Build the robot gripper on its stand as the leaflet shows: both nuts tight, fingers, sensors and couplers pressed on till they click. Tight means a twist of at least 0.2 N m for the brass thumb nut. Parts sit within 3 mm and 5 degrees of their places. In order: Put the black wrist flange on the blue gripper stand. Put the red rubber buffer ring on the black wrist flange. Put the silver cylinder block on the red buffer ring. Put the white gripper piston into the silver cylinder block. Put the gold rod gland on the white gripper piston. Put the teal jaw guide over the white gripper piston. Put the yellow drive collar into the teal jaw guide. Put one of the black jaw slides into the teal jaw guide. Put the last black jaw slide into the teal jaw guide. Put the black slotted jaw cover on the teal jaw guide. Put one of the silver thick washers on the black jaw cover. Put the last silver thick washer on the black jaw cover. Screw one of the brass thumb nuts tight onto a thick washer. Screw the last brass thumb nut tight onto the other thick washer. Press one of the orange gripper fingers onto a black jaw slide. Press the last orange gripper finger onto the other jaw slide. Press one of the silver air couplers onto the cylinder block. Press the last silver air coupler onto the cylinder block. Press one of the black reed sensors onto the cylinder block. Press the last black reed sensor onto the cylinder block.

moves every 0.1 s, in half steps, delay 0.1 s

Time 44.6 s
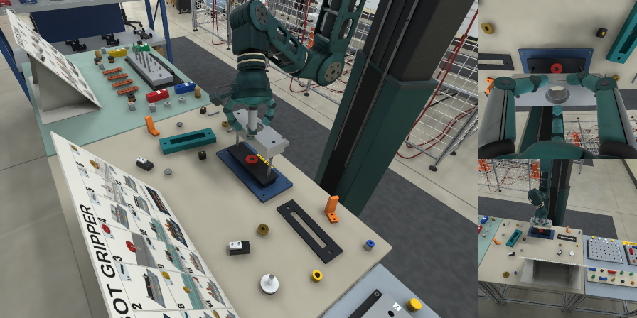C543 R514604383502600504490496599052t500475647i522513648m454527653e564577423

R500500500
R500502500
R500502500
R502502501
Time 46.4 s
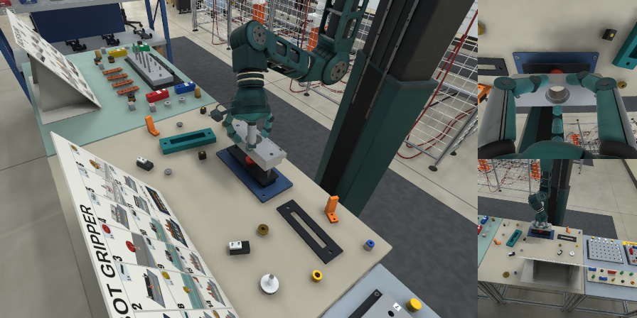C543 R514614383501600504490496599052t500475647i522513648m454527653e568577425

R501526503
R500526500
R500526500
R499520502
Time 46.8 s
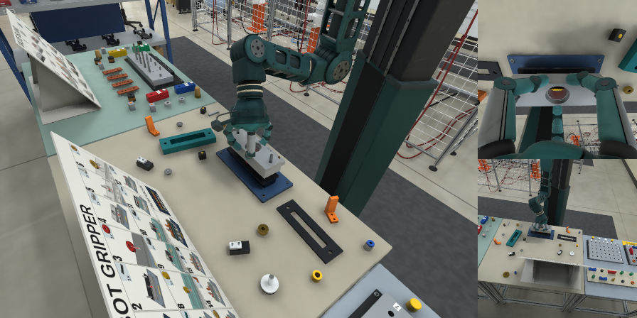C543 R514621383501600504490496599052t500476647i521512648m454527653e570577426

R501510503
R502502501
R500498500
hold
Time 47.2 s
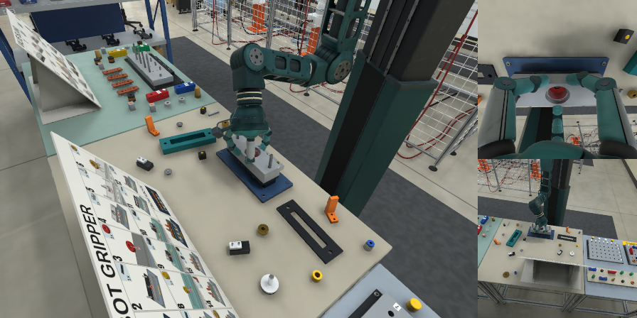C543 R514624383501600504490496599052t500476647i521512648m454527653e570577426

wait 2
R499500502t500510496i481489490m548472480
Rt500495502i497498499m531482492
R502500501500500500500t500478505i517510504m509495499
R501500503500502500500t500472505i525514504m501500500
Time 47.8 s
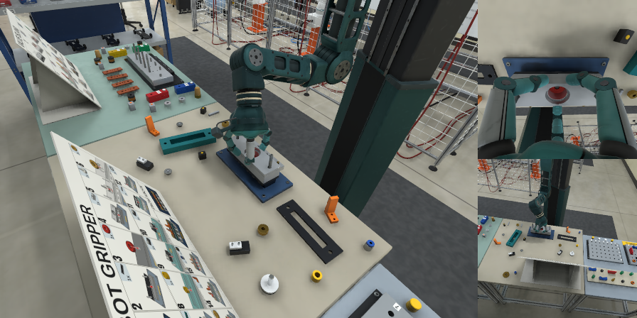C543 R514624383501600504490496599054t500473648i522513649m454527653e570577426

Rt500474503i526515503
R496498499500500500500t500488501
R499484497t500498500i505503500
R500470500i499499500
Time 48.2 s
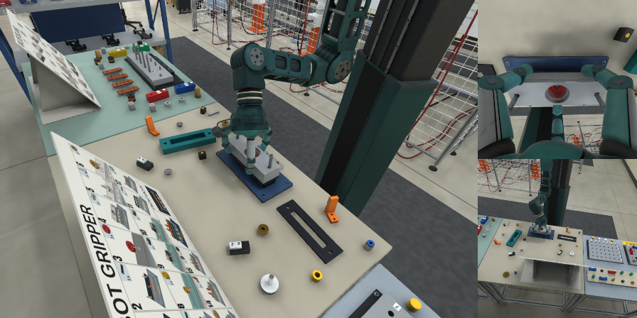C543 R514624383501600504490496599094t500445653i549528653m453527653e570577426

R500476500
hold
hold
hold
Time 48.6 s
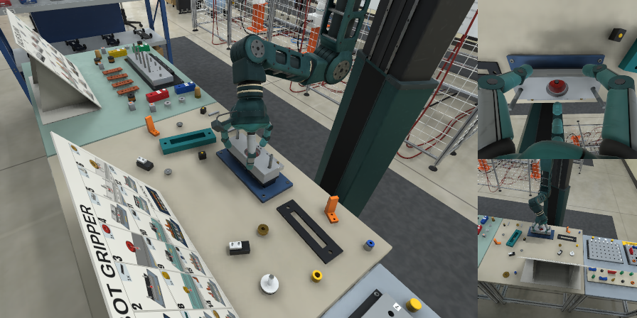C543 R514620383501600504490496599091t500446653i547527653m454527653e569577426

R496486488497486501500t500505500i495497500m505497500
R493472474495470502500t500511498i491495498m510495497
R486474454493452506500t500512495i490494495m510494494
R482482437490438509500t500512491i490494491m510494490
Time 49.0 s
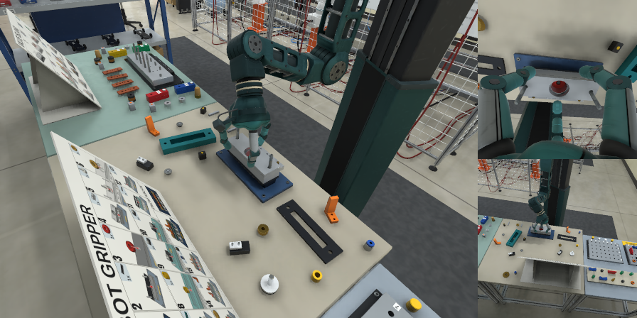C543 R512616377498600501469499595071t500456650i539522651m462522650e564577423

R481490425489432511500t500511488i489494486m511494487
R479494418488432513500t500512489i490494489m510494490
R475494408485440520500t500509493i490494493m509495494
R469494399481446525500i491495498m508495498
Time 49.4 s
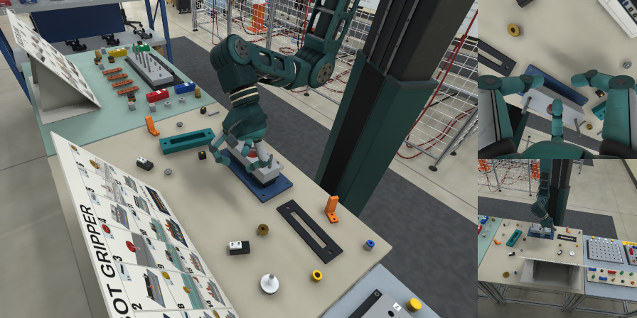C543 R507614359489599489427500569042t500471637i526515637m475514637e552575414

R474498399484442528500i495497499m505497499
R481500404490436530500t500502500i496497500m504498500
R483502413495434533500t500505500
R488504424499432534500t500504499i498499499m502499499
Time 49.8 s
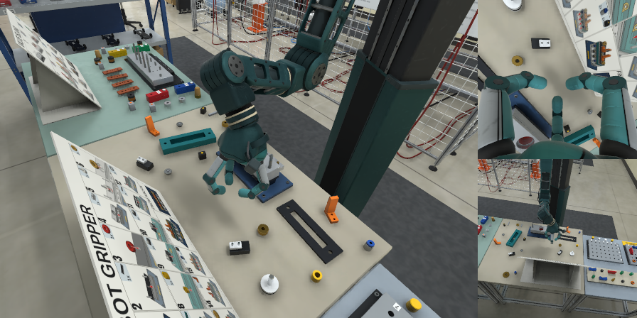C543 R502614337476593473405485529030t500475637i519511637m481511637e545571403

R492506434501432535500t500508496i492495494m509495494
R493504443504434534500t500500499i499500500m501500500
R496504451508434533500t500504498i494496497m506496497
R498504458510434534500t500499502i503502503m496502503
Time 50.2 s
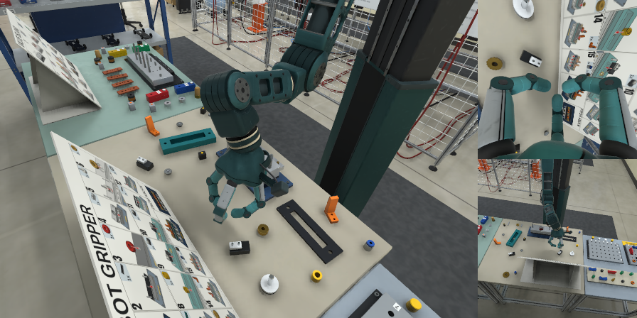C543 R500615324470587462411460479021t500479634i515509634m485509634e542567393

R500504461513432533500i503502502
R503502467515432532500
R504500469517434528500
R507500473517434526500
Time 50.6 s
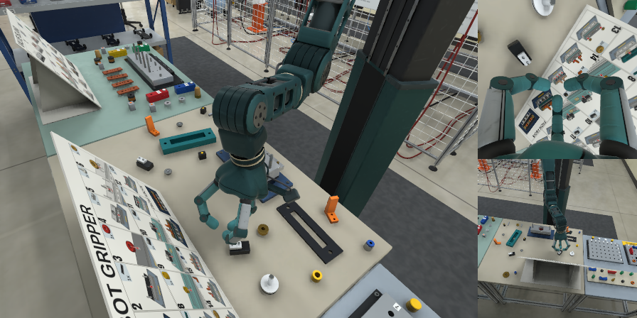C543 R500616316471585455445447436025t500479636i518510636m482510636e543563386

R510500474520432525500
R513500477523432524500
R519500484524432520500
R522500487527432519500
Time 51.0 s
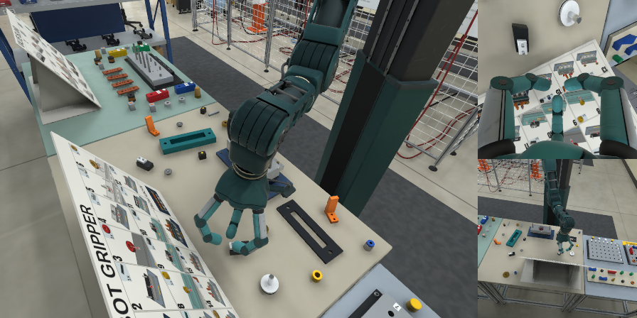C543 R504616311479588456495454411025t500479636i518511636m482511636e545560379

R526500493530432516500
R531498497532434513500
R535498503535434510500
R537498509536434508500
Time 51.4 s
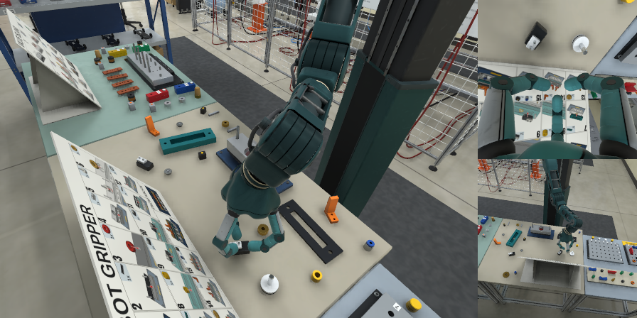C543 R510616311489595470545478413025t500479636i518511636m482511636e548558374

R540496512535434503500
R543496517537436500500
R540496514533434498500
R535496505526430495500
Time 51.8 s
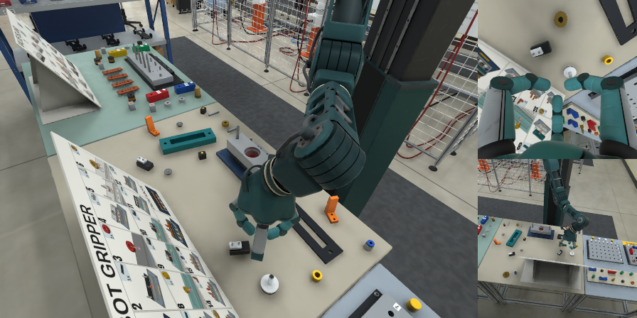C543 R519615314498600493582498443025t500479636i518511636m482511636e553557372

R524498488516428498500
R514502471506426500500
R509506461502426501500
R506510457500428500500
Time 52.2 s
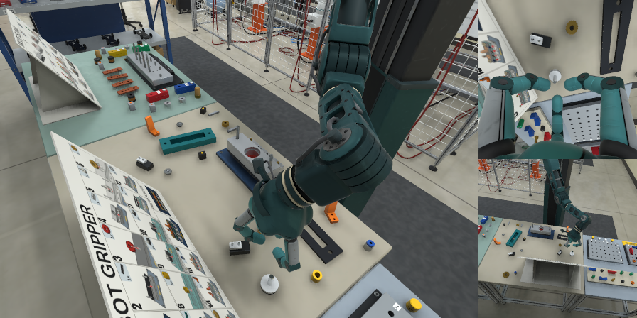C543 R523615309499600501600501496025t500479636i518511636m482511636e556558372

R504522463498438499500
R502532473498454499500
R501524487498476499500
hold
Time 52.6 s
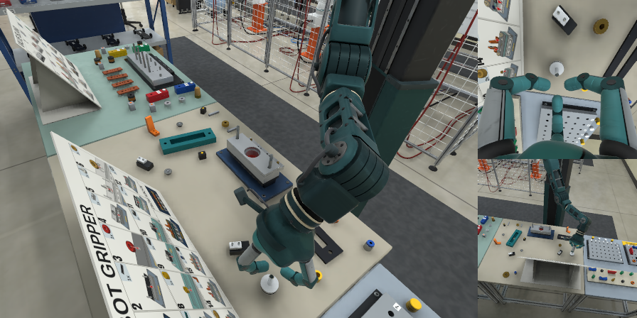C543 R524621303500600501595500531025t500479636i518511636m482511636e556558372

hold
hold
R500504500
R500518500e499520502
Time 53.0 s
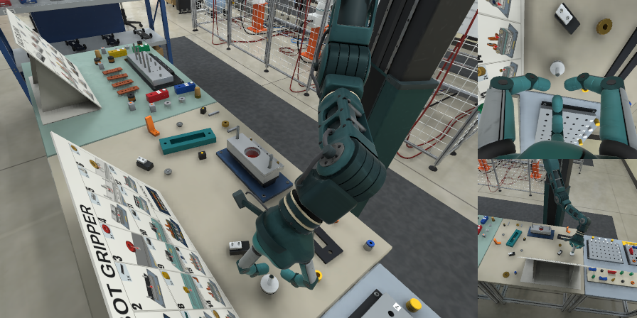C543 R524621303500600500595500531025t500479636i518511636m482511636e556558373

R500532500e499538502
R500536500e499542502
R500528500e500530500
R500514500
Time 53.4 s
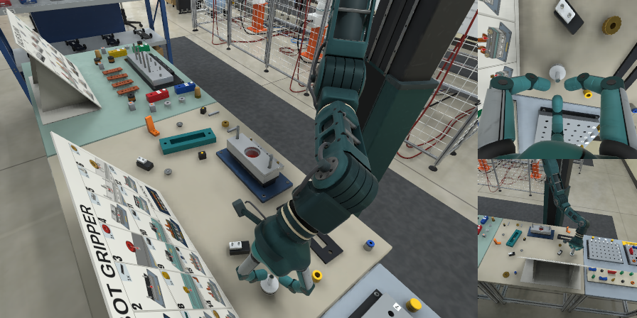C543 R524628303500600500595500531025t500479636i518511636m482511636e556566373

hold
hold
hold
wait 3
R499516502
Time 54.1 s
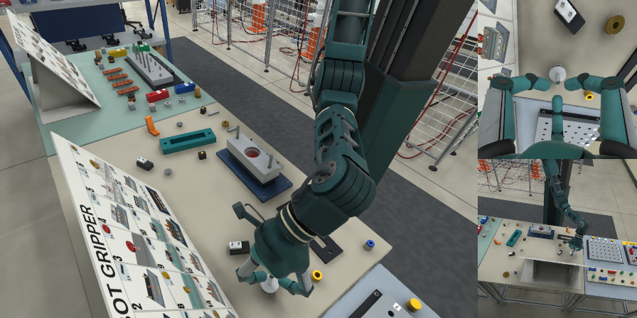C543 R524628303500600500595500531025t500479636i518511636m482511636e556566373

R499530502498500499500
R499532502
R499526502
R500514500
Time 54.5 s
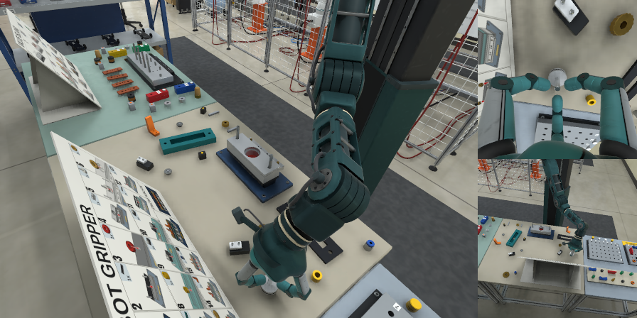C543 R524634304500600500595500531025t500479636i518511636m482511636e556566373

R500504500
R500500500500498500500
hold
hold
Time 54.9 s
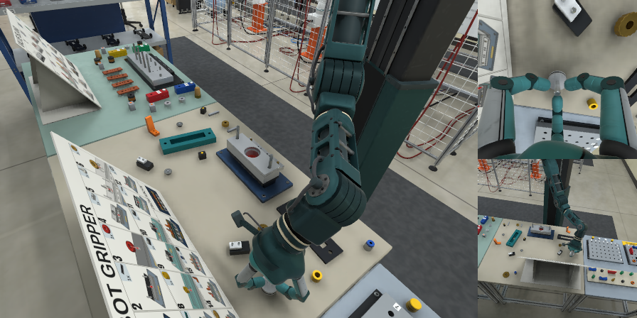C543 R524635304500600500595500531025t500479636i518511636m482511636e556566373

Rt500503500i498499500m502499500
Rt500505500i496498500m504498500
hold
R500500500500502500500t500504500i496498500m504498500
Rt500503500i496498500m504498500
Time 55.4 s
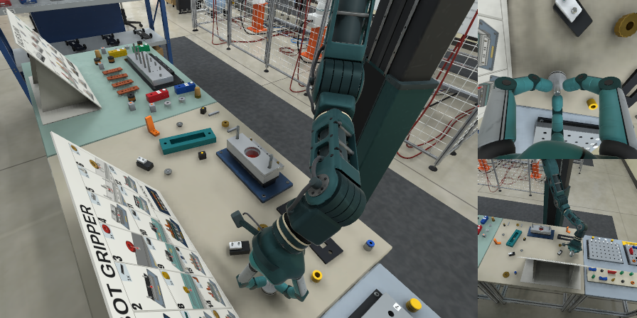C543 R524635304500600500595500531017t500484636i515509636m485509636e556566372

R500500500500498500500t500503500i496498500m504498500
R500500500500498500500t500504500i496498500m504497500
R500500500500502500500t500504500i496498500m504497500
Rt500504500i496498500m504497500
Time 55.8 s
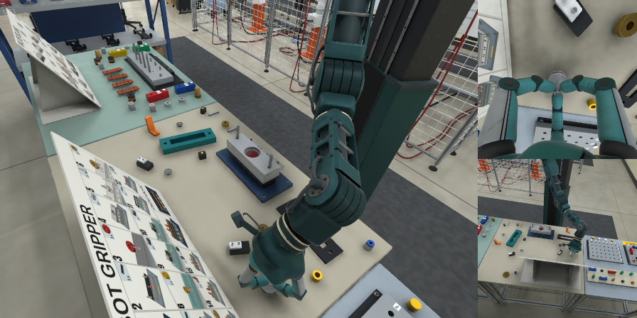C543 R524636304500600500595500531008t500488636i511506637m489506637e555566372

R500498500500500500500t500500499i498499498m502499498
R500492500t500503497i494497495m506497495
R500482500t500506494i490494491m510495491
R500470500
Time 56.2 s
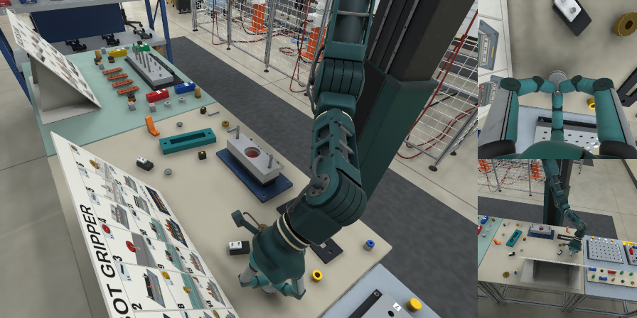C543 R524634303500600500595500531006t500488636i510506636m490505636e556566373

R501464503t500506496i491495493
R501474503
hold
hold
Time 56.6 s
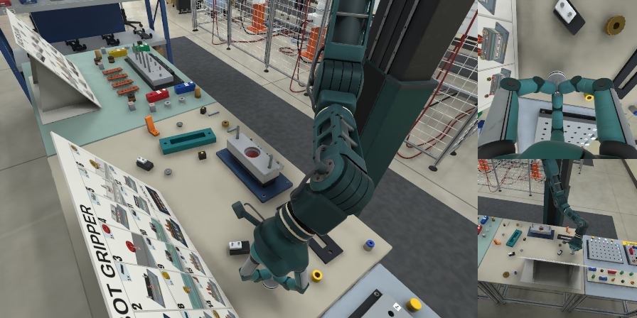C543 R524628304500600500595500531005t500489635i509505636m491505636e556567374

hold
R497496512
R496492531500502500500
R496486557500504500500
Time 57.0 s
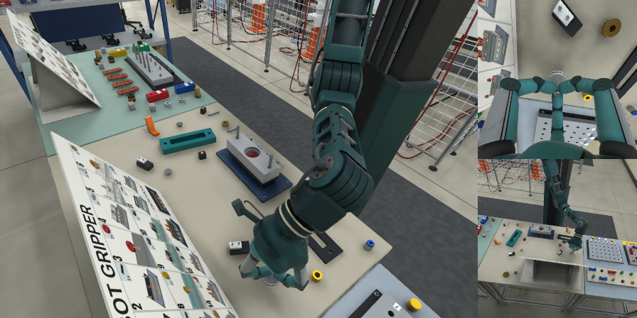C543 R524628307500600500595500530005t500489635i509505636m491505636e556569377

R495480576500506500500
R494478590500508500500
R492476596500510500500
R492476600501512498500
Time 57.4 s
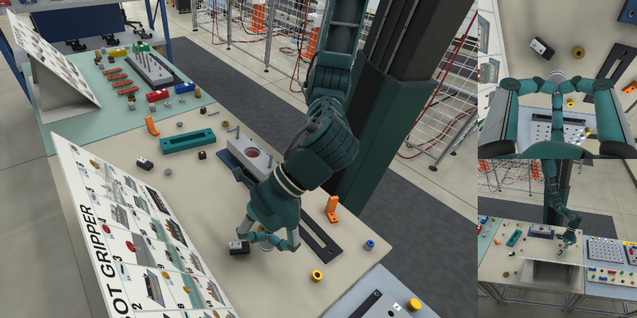C543 R522623325500600499597500525005t500489635i509505636m491505636e558578392

R492476600501514498500
R492476600501514498500
R492476600502516501500
R492476600502518501500
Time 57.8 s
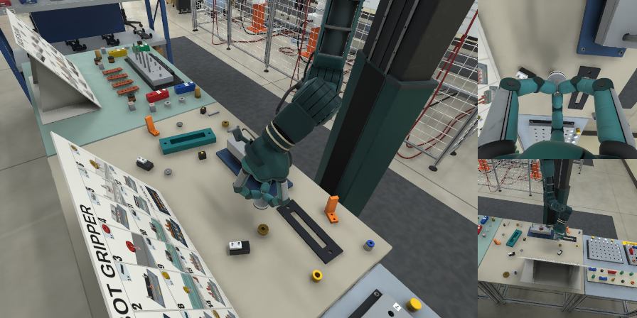C543 R521617347500600498599500514005t500489635i509505636m491505636e561583408

R492476600503520499500
R492474600501522498500
R492476600501524498500
R493478598503528499500
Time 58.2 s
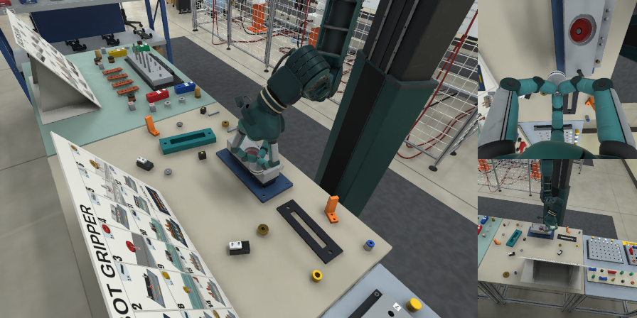C543 R519612369501600497600499497005t500489635i509505636m491505636e565585421

R493484592503528499500
R494502569502522501500
R496520542502514501500
R499520519
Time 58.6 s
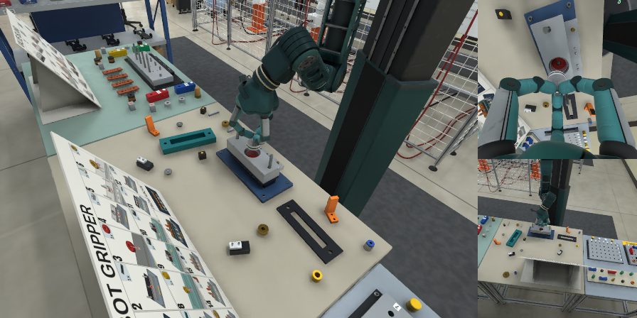C543 R518612385501600498598499481005t500489635i509505636m491505636e571585429

R499510508500504500500
R499504504500502500500
hold
hold
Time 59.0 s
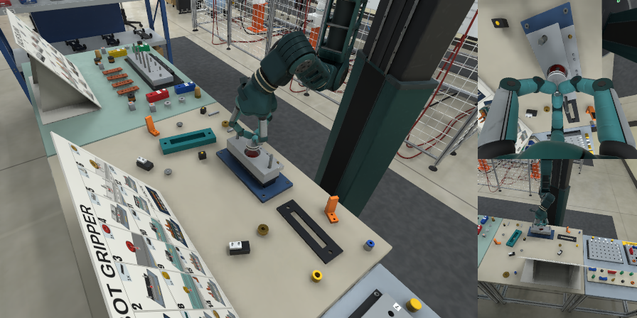C543 R518613386501600498598499480005t500489635i509505636m491505636e571585430

hold
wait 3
R500508500
R500514500
R501516503499500497500
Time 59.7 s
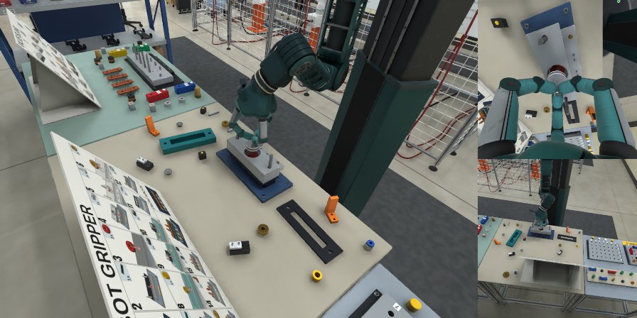C543 R518615386501600498598499480005t500489635i509505636m491505636e572585430

R501514503
R500510500
R500506500
R500506500
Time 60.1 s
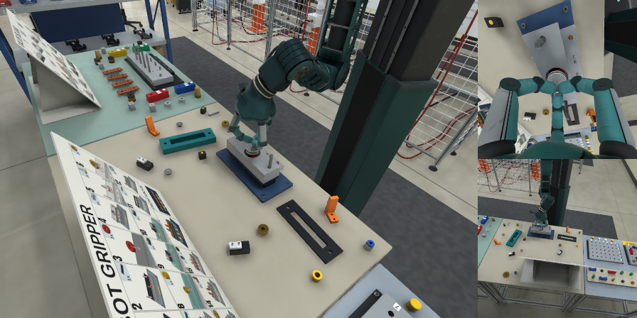C543 R518617386502600497598497480005t500489635i509505636m491505636e573585431

R500506500
R500506500
R500510500
R500518500
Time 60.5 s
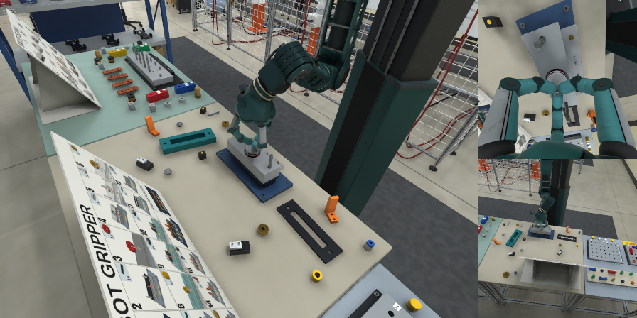C543 R518619386502600497598497480005t500489635i509505636m491505636e573585431

R500524500
R500522500
R500516500
R499508502
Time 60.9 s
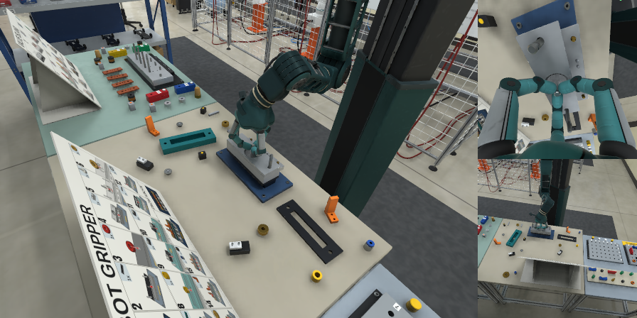C543 R518623386502600497598497480005t500489635i509505636m491505636e574584433

R499504502
hold
hold
hold
Rt500503499i496497497m504497497
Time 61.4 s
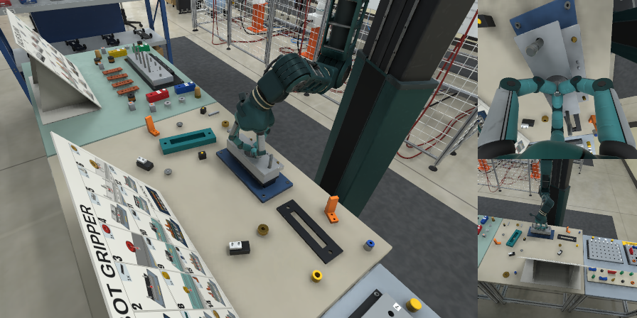C543 R518624386502600497598497480005t500489635i509505636m491505636e574584433

Rt500500499i499500500m501500500
Rt500499500i501500500m499500500
R500500500500502500500t500498500i501501500m499501500
Rt500498500i502501500m498501500
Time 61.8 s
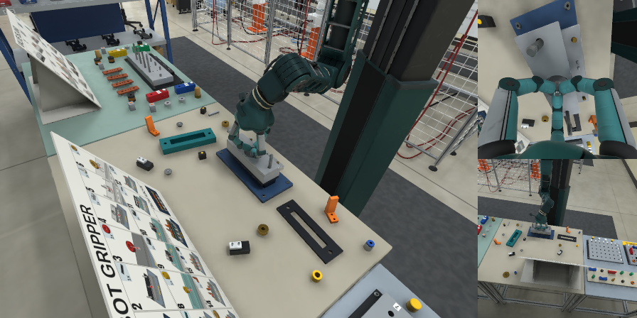C543 R518624386502600497598498479008t500487636i511506636m489506636e574584433

R500500500t500497500i503501500m498501500
R500496500t500492500i508505500m491505500
R500490500t500490501i509505500m491505500
R500484500
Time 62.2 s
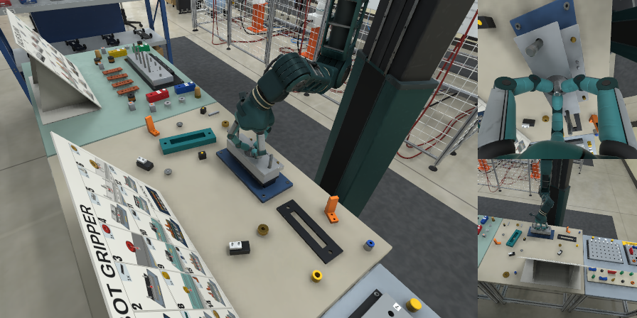C543 R518623386502600497598498479023t500480636i517510636m483510636e574584433

R500478500
R500466500
R500454500
R500450500
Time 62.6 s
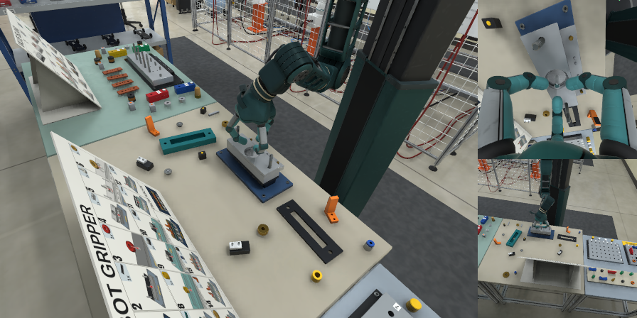C543 R518616386502600497598498479031t500476636i520512636m479512636e572585431

R500454500
R500472500
R500490500
hold
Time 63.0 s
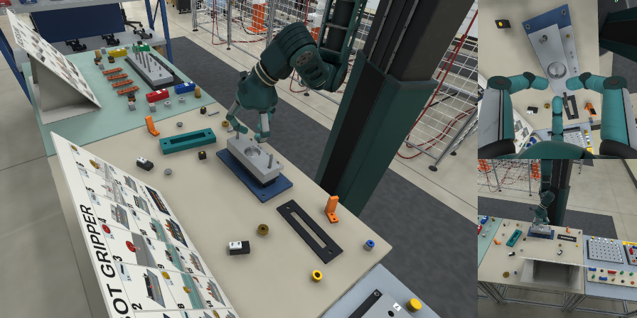C543 R518609386502600497598498479031t500476637i520512636m479512636e570585428

hold
B501500500
B509500500
B523500500
B538500500
